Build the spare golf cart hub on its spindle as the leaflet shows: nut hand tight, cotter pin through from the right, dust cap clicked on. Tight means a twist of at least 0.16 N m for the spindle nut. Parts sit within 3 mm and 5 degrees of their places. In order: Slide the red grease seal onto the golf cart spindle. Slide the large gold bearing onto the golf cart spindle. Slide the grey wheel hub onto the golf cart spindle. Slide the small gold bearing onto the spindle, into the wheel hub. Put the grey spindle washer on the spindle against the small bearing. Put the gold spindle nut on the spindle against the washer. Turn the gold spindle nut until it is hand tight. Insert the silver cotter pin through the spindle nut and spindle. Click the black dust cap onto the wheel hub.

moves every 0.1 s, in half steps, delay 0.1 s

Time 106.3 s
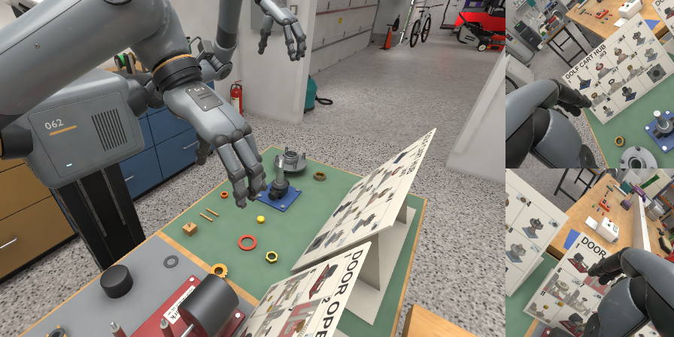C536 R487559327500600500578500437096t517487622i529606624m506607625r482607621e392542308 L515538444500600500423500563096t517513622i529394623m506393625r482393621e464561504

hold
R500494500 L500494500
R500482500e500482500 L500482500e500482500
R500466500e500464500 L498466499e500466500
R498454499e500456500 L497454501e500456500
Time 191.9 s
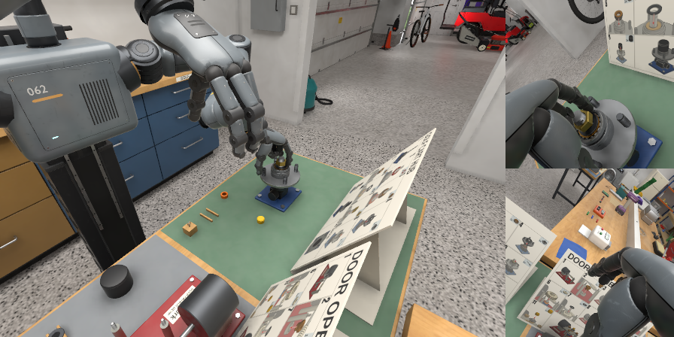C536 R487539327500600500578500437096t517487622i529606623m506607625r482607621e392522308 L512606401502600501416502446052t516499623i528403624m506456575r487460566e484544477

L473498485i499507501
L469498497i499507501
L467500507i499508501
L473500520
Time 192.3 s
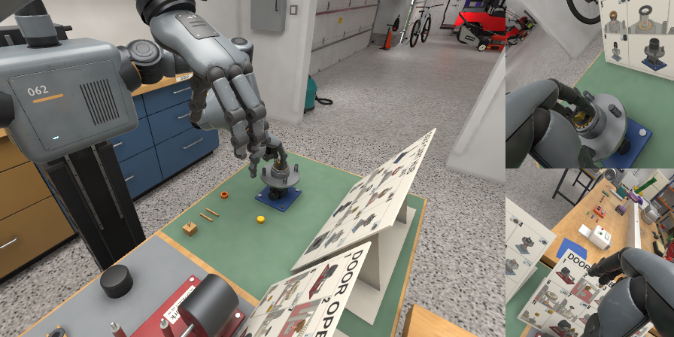C536 R487539327500600500578500437096t517487622i529606623m506607625r482607621e391522308 L506606398502600501415502447049t516499623i527410625m506456575r487460566e485546475

R500498506 L482500530
L491500533
L500500532i500497500
L511500528i500495500
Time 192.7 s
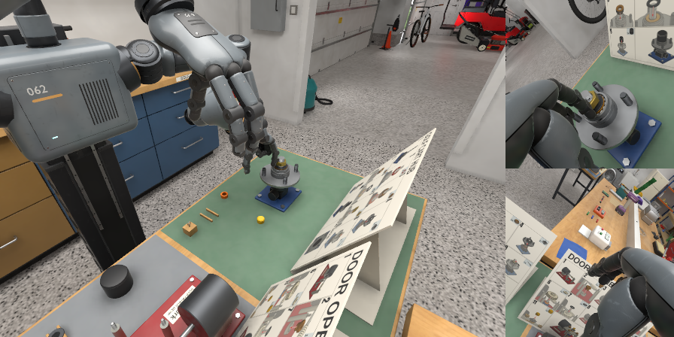C536 R487539328500600500578500437096t517487622i529606623m506607625r482607621e392522308 L503606403502600501415502447046t516499623i527415626m506456575r487460566e484545478

L519502522i501493499
R501500498 L528502515i501491499
L535502505i501489499
L535502492i501488499
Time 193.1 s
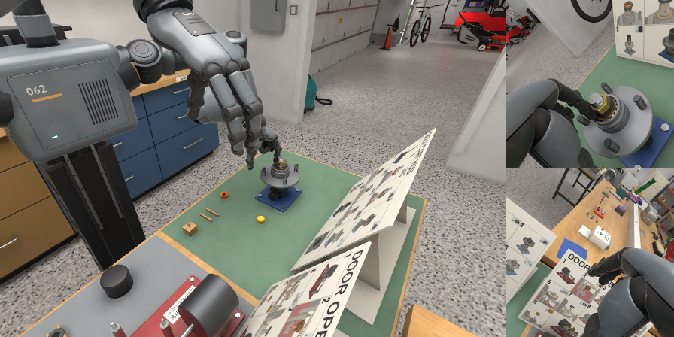C536 R486538328500600500578500437096t517487622i529606623m506607625r482607621e392522308 L507606408502600501416503446048t516499623i527412625m506456575r487460566e482542483

L532500484i501490499
L518498486
R497500497 L503498493i500500499
Li500504500
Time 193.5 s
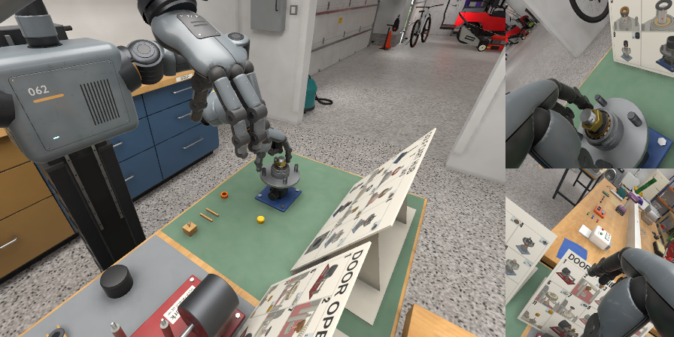C536 R488539327500600500578500437096t517487622i529606623m506607625r482607621e392522308 L512606405502600501416502446053t516499623i528403624m506456575r487460566e482543481

L499500504i499505501
Li499505501
Li499505501
R500500500 L500500496i499505501
